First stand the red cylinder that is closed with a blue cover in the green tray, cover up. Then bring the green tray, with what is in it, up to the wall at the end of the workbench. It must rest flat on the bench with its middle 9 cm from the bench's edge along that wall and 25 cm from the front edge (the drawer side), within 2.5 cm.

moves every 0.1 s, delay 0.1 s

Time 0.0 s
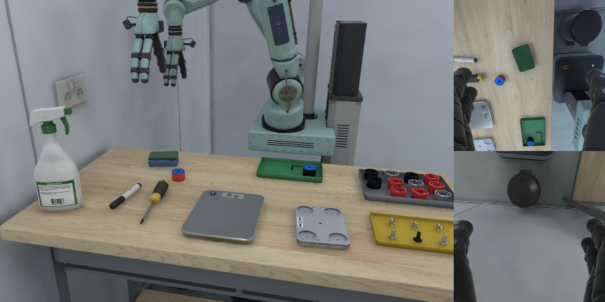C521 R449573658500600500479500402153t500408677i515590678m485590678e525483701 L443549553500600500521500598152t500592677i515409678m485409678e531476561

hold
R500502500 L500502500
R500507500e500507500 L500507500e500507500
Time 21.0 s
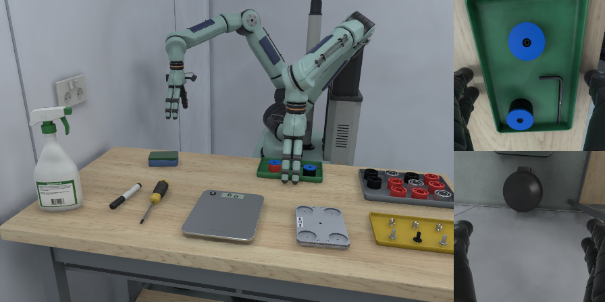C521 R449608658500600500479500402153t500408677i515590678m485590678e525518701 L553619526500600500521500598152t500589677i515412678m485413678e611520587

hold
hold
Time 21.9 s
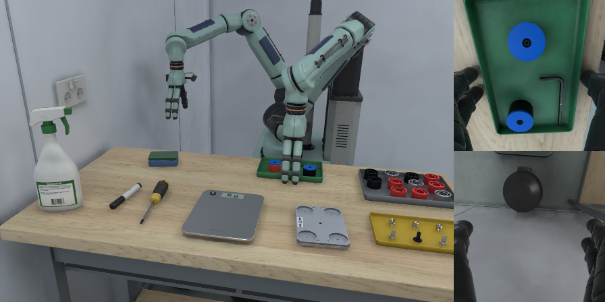C521 R449608658500600500479500402153t500408677i515590678m485590678e525518701 L553620526500600500521500598141t500583677i515420678m485420678e611520587

Lt500497500i500505500m500505500
Lt500497500i500505500m500505500
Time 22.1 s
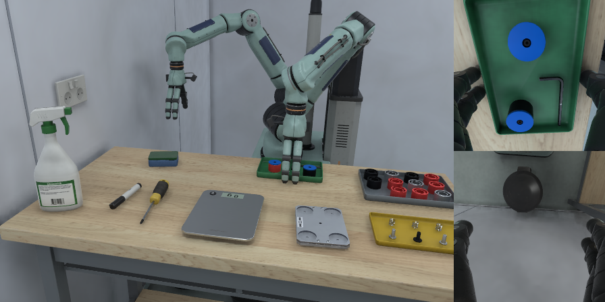C521 R449608658500600500479500402153t500408677i515590678m485590678e525518701 L553620526500600500521500598135t500581677i515423678m485423678e611520587

Lt500497500i500505500m500505500
Lt500496500i500505500m500505500
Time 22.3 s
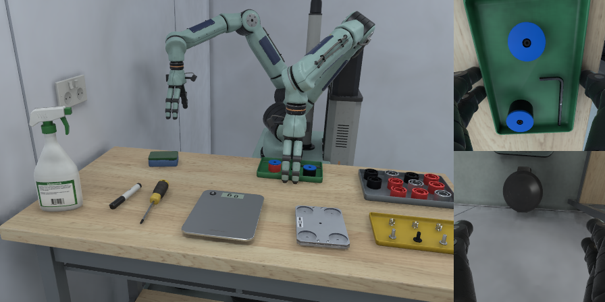C521 R449608658500600500479500402153t500408677i515590678m485590678e525518701 L553620526500600500521500598130t500579677i515427678m485427678e611520587

Lt500502500i500505500m500505500
Lt500497500i500502500m500503500
Lt500487502i500508501m500508501
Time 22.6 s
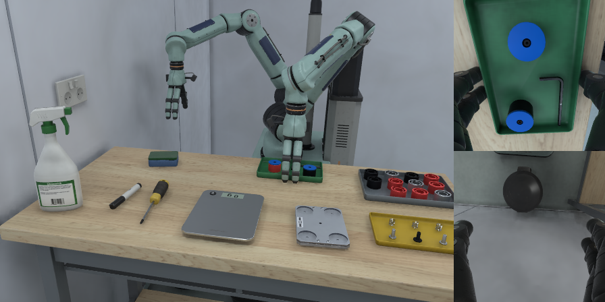C521 R449608658500600500479500402153t500408677i515590678m485590678e525518701 L553620526500600500521500598128t500579677i515429678m485429678e611520587

Lt500477503i500513502m500513502
Lt500477503i500516502m500516502
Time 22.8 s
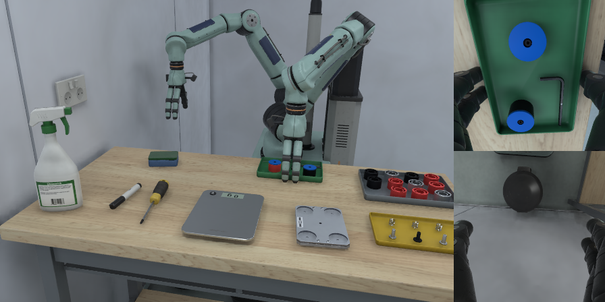C521 R449608658500600500479500402153t500408677i515590678m485590678e525518701 L553620526500600500521500598126t500578677i515429678m485429678e611520587

Lt500476501i500519501m500519501
Lt500476501
hold
Lm500519501
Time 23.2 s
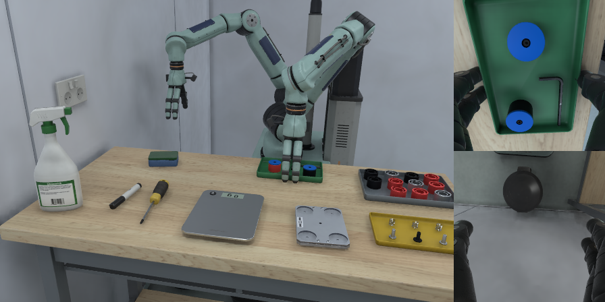C521 R449608658500600500479500402153t500408677i515590678m485590678e525518701 L553620526500600500521500598124t500576677i515430678m485430678e611520587

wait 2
L500498500
L500496500
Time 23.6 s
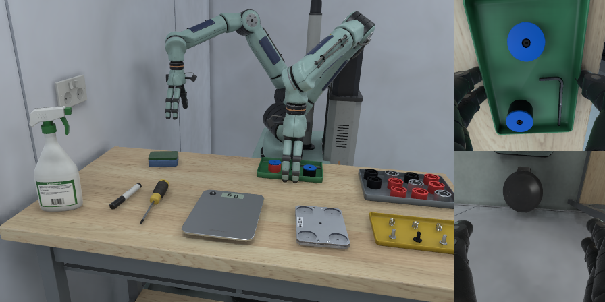C521 R449608658500600500479500402153t500408677i515590678m485590678e525518701 L553620526500600500521501598124t500576676i515430678m485430678e611520587

L500493500
L499490500
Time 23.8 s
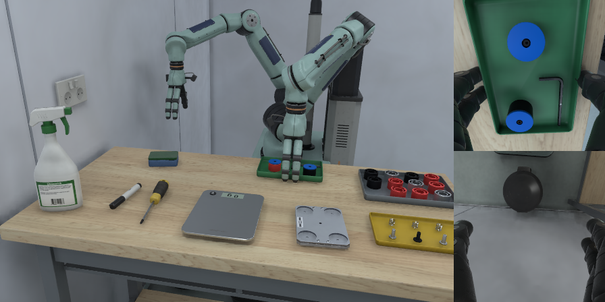C521 R449608658500600500479500402153t500408677i515590678m485590678e525518701 L553619526500600500521500598124t500576676i515430678m485430678e611520587

L499488500
L498486500
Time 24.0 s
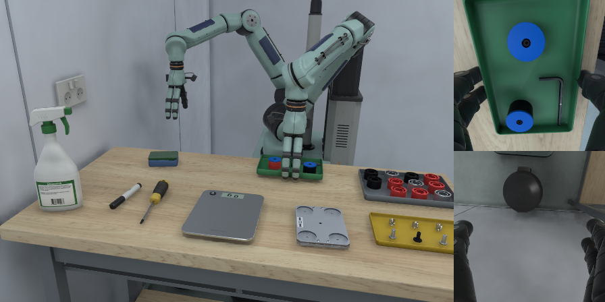C521 R449608658500600500479500402153t500408677i515590678m485590678e525518701 L553617526500600500521500598124t500576676i515430678m485430678e612520588

L498485500
L497486500
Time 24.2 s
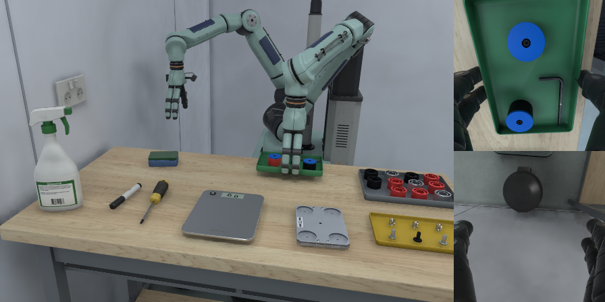C521 R449608658500600500479500402153t500408677i515590678m485590678e525518701 L553614526499600500521501598124t500576676i515430678m485430678e611520589

L497488500
L497490499
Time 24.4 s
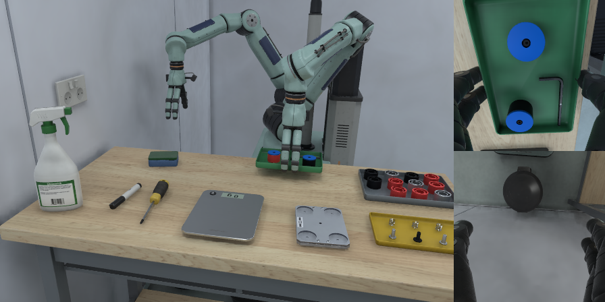C521 R449608658500600500479500402153t500408677i515590678m485590678e525518701 L552611526499600500521501598124t500576676i515430678m485430678e611520589

L497493499e500501497
L498495499
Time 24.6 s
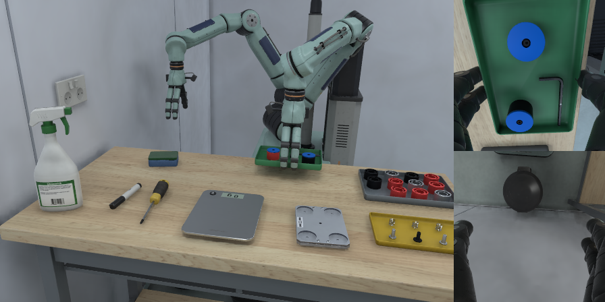C521 R449608658500600500479500402153t500408677i515590678m485590678e525518701 L552609526500600500521500598124t500576676i515430678m485430678e611519590

L499497500
hold
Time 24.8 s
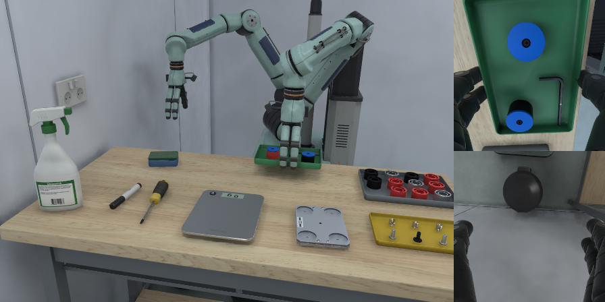C521 R449608658500600500479500402153t500408677i515590678m485590678e525518701 L551608526500600500521500598124t500576676i515430678m485430678e611520589

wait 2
L499499500
L498498500500501500500
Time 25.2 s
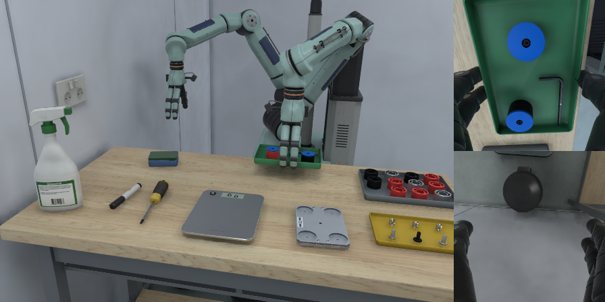C521 R449607658500600500479500402153t500408677i515590678m485590678e525518701 L551608526500600500521500598124t500576676i515430678m485430678e611520589

L496497499
L495497498500502500500
